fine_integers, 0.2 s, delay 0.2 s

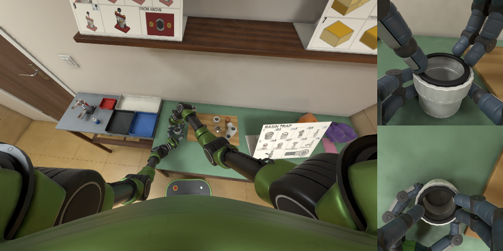R 543 76 870, 4 -3 -100, 28 -96 4, 38, tips 0 -29 145, 12 26 146, -12 26 146. L 538 80 827, 94 -25 -24, -25 -97 0, 53, tips 0 36 144, 12 -36 146, -12 -32 147. Base. Camera 97 0 1764, 46 -1 -89, -2 -100 0
54291,7642,87032,30735,4353,476,3835,0,-2907,14453,1152,2631,14648,-1152,2646,14649,53786,7995,82685,23357,-3009,18341,5325,0,3627,14449,1151,-3608,14645,-1151,-3208,14653,0,0,0

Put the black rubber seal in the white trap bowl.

54282,7684,86914,30729,4360,535,3773,0,-3106,14452,1152,3132,14648,-1152,3146,14649,53799,8010,82686,23360,-3014,18343,3866,0,1177,13824,1152,-1437,14227,-1152,-1108,14053,-2,15,4
